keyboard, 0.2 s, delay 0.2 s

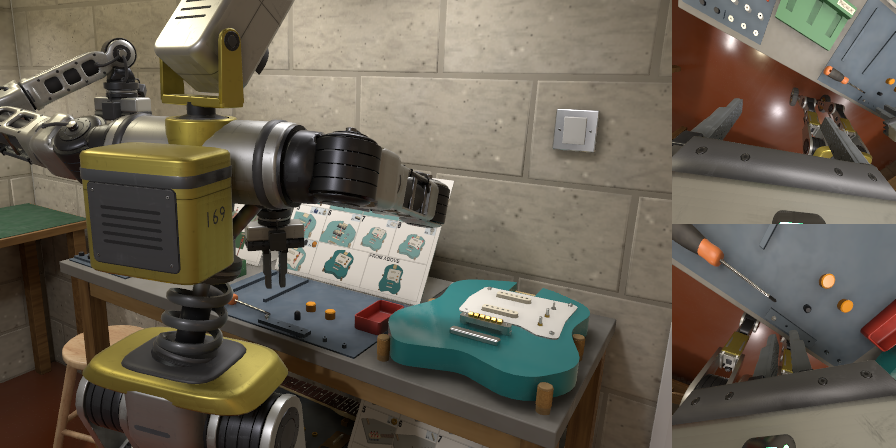R -116 409 1085, 0 100 0, 96 0 26, 17. L -448 181 1233, 0 100 0, 93 0 -36, 110. Base. Camera 503, 0 26 97, 100 -1 0

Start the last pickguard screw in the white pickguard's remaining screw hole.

R> a2 f8 w1
